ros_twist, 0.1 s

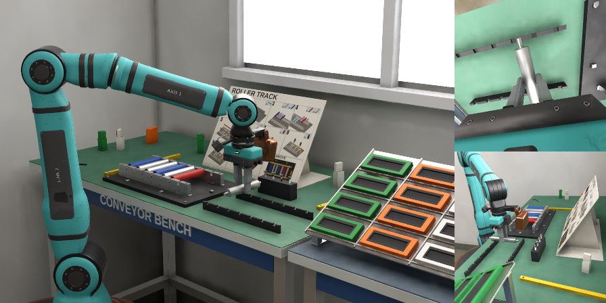R 483 -227 888, 0 -1 -100, -29 96 -1, 24. Base. Camera -496 -1936 1508, 46 85 -25, 88 -48 -1

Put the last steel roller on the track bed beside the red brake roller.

twist: {linear: {x: -0.057, y: 0.266, z: 0.046}, angular: {x: 0.00, y: 0.00, z: 0.00}}
gripper: {position: 0.000}
cmd_vel: {linear: {x: 0.000, y: 0.000}, angular: {z: 0.00}}
